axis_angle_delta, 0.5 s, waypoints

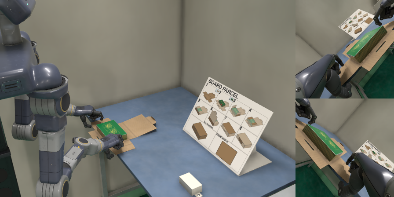R 394 41 7, 50 10 -86, 81 32 50, 38, tips 15 10 113, 15 83 115, 6 44 75, -10 40 66, -22 39 60. L 398 320 6, 49 -11 -86, -80 33 -50, 38, tips 15 -10 114, 15 -83 115, 6 -44 74, -10 -40 66, -22 -39 60. Base. Camera -106 -1206 955, 42 78 -45, 87 -48 -2

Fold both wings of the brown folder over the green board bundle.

right position: 1.9 0.5 2.1; rotation: 0.86 0.25 0.44 2.2; thumb: 0.0 0.0 0.0; index: 0.0 0.0 0.0; middle: 0.0 0.0 0.1; ring: 0.0 0.0 0.0; little: 0.0 0.0 0.1
left position: 1.8 -0.4 2.1; rotation: -0.76 0.38 -0.52 2.4; gripper: 3.8; thumb: 0.0 0.0 0.0; index: 0.0 0.0 0.0; middle: 0.0 0.0 0.0; ring: 0.0 0.0 0.0; little: 0.0 0.0 0.0
base: 0.0 0.0 0.0
